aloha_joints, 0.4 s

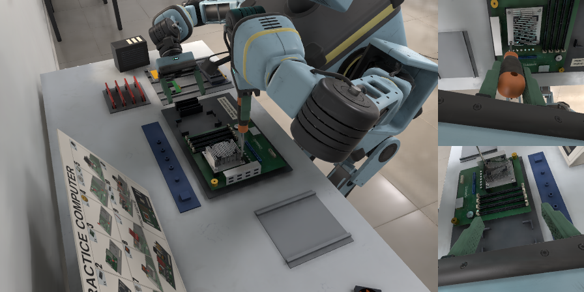R joints 79 65 -50 129 -69 56 -41, 397 -137 130, 0 82 -57, 100 1 0, 90. L joints 143 33 -85 130 116 -91 82, 331 101 213, 0 0 -100, -27 -96 0, 31. Torso joints 356. Base. Camera 659 735 732, -29 -69 -66, -92 40 -2
[2.500, 0.579, -1.484, 2.263, 2.018, -1.586, 1.426, 0.29, 1.386, 1.135, -0.869, 2.248, -1.198, 0.980, -0.714, 0.82, 0.356, 0.000, 0.000, 0.000]

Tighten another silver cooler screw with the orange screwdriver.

[2.547, 0.572, -1.433, 2.208, 2.095, -1.640, 1.404, 0.00, 1.385, 1.135, -0.869, 2.248, -1.198, 0.979, -0.715, 0.82, 0.356, 0.000, 0.000, 0.000]
